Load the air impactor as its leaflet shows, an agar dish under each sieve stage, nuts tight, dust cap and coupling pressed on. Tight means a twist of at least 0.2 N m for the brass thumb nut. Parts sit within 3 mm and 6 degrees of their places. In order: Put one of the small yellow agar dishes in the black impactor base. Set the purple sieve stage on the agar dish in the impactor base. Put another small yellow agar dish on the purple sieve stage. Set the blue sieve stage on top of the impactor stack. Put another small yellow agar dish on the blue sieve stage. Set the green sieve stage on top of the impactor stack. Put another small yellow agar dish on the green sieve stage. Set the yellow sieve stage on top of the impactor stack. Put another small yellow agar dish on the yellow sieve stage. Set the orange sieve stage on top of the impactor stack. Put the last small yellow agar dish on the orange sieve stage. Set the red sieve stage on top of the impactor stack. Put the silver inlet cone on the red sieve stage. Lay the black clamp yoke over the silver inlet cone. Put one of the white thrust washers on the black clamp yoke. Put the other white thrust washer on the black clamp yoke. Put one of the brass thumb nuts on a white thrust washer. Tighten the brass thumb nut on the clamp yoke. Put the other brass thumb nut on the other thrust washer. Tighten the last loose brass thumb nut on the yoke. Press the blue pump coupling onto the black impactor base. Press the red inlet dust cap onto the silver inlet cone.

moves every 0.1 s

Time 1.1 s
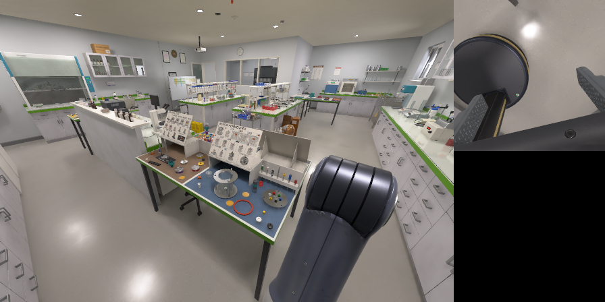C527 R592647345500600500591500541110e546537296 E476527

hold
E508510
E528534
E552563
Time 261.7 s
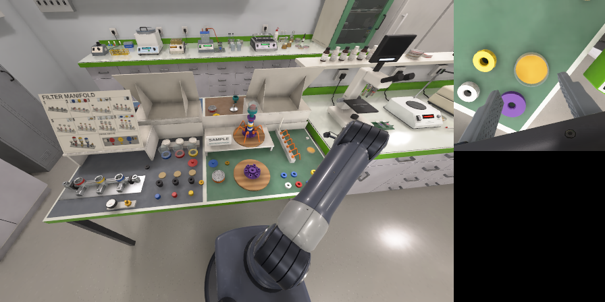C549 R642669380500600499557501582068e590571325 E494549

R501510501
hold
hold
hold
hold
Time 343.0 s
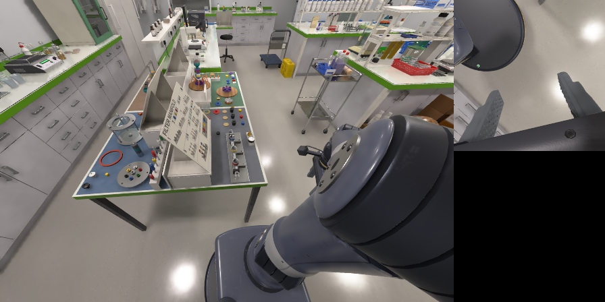C549 R578624320500600500524500597068e532523264 E494549

B500456500
B500460500
B500464500
B500468500
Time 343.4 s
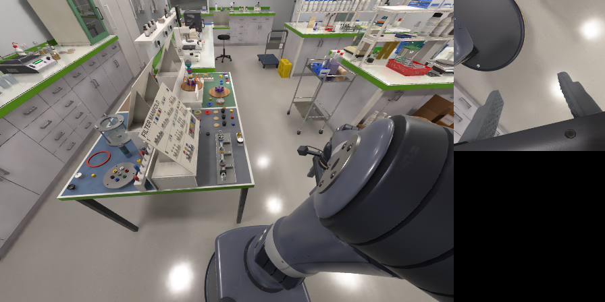C549 R578624320500600500524500597068e532523263 E494549

B500472500
B500477501
B500481501
B500486500
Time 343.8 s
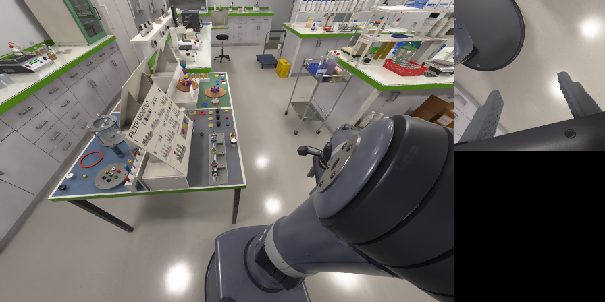C549 R578624320500600500524500597068e532523264 E494549

B500491500
B500495500
B500497502
B500495506
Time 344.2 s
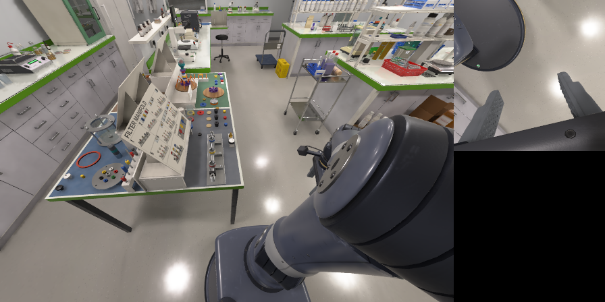C549 R578624320500600500524500597068e532523264 E494549

B501491513
B501485520
B501480527
B501475534
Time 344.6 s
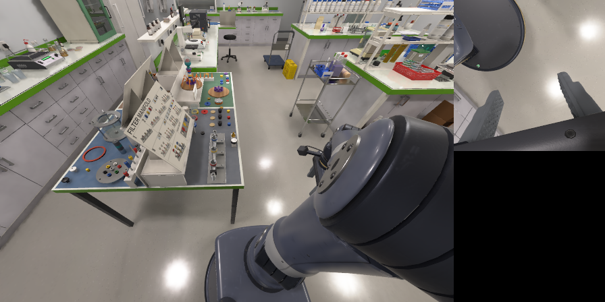C549 R578624320500600500524500597068e533523264 E494549

B502471539
B502467545
B502463551
B503459556
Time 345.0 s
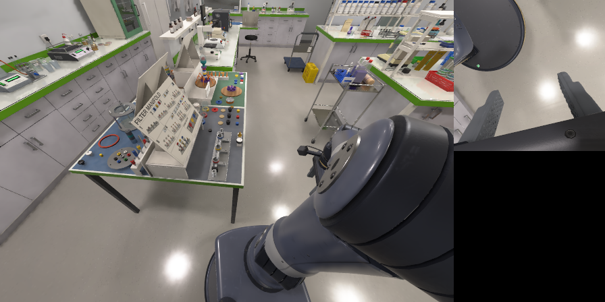C549 R578624320500600500524500597068e533523264 E494549

B504454562
B504452565
B504449570
B505446574
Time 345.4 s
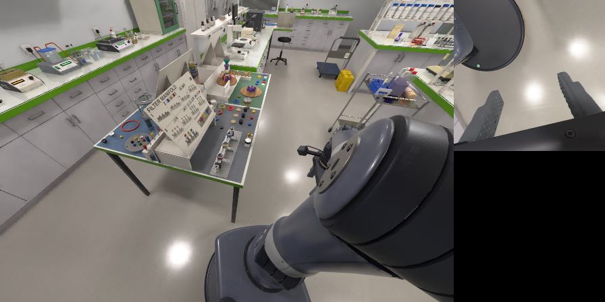C549 R578624320500600500524500597068e533523264 E494549

B506443577
B506441580
B505441581
B506439583
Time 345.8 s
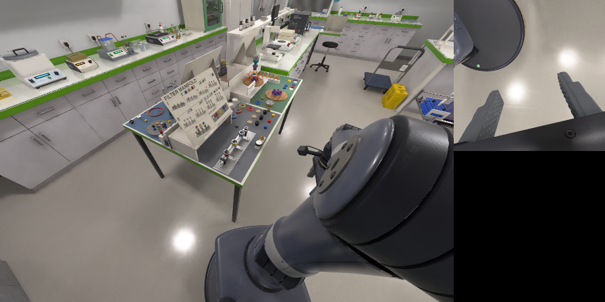C549 R578624320500600500524500597068e532523264 E494549

B506439583
B506437585
B506439584
B507438585
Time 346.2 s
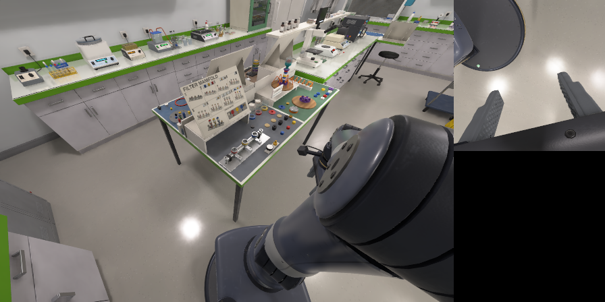C549 R578624320500600500524500597068e532523264 E494549

B506439583
B506440582
B506442580
B505445575
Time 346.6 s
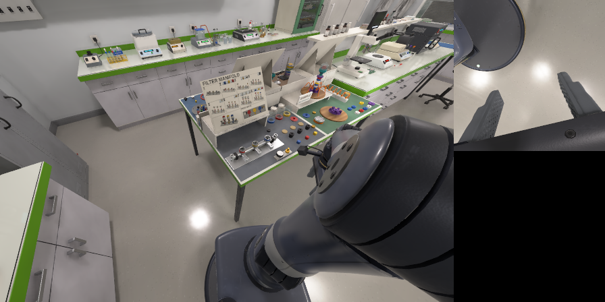C549 R578624320500600500524500597068e532523264 E494549

B504447572
B504449570
B504453564
B504455560
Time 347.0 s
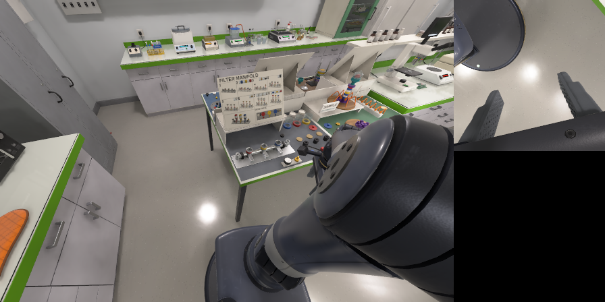C549 R578624320500600500524500597068e534523264 E494549

B503459556
B502464550
B502468544
B502472537
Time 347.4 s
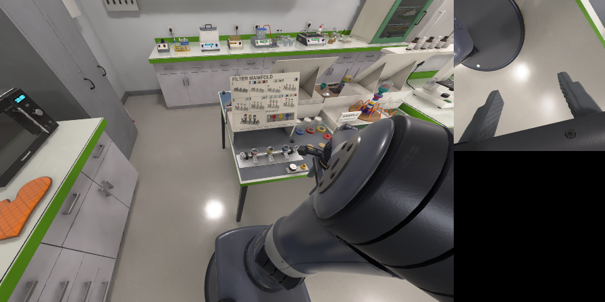C549 R578624320500600500524500597068e532523264 E494549

B501476531
B501481525
B501487519
B501492512
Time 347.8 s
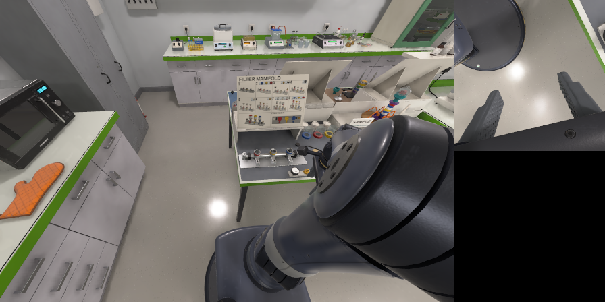C549 R578624320500600500524500597068e532523263 E494549

B500496505
hold
hold
hold
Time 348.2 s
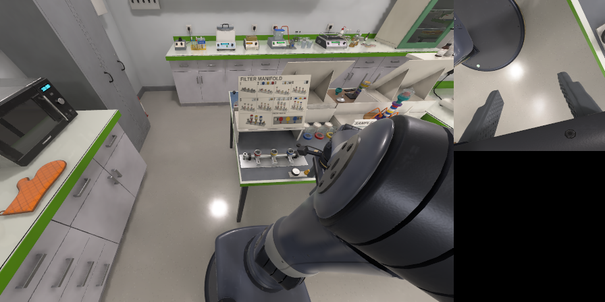C549 R578624320500600500524500597068e532523264 E494549

hold
B500498500
B502491499
B505481499
B508470498
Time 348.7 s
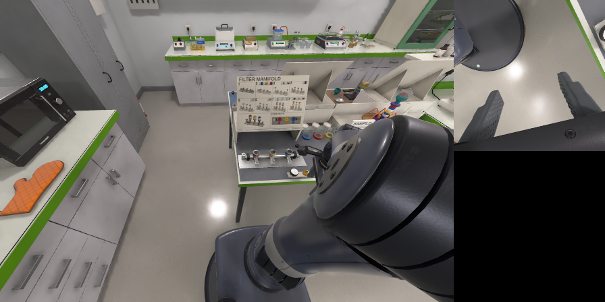C549 R578624320500600500524500597068e533523264 E494549

B510461497
B512452496
B513445496
B514440496
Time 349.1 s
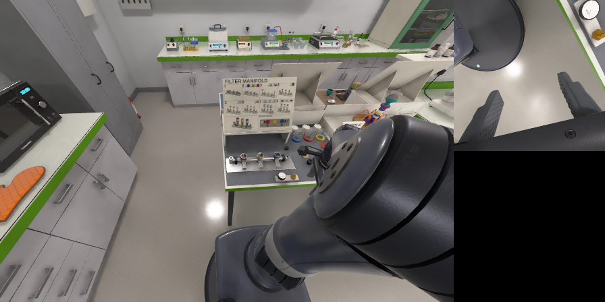C549 R578624320500600500524500597068e533523264 E494549

B515437495
B516436495
B516436495
B515437495
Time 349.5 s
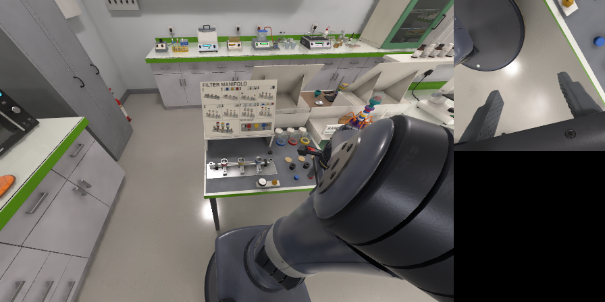C549 R578624320500600500524500597068e532523263 E494549

B514441495
B513447496
B511454497
B509462497
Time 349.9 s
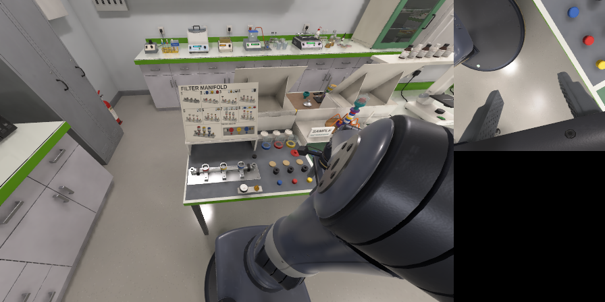C549 R578624320500600500524500597068e532523263 E494549

B507472498
B504483499
B502493500
hold
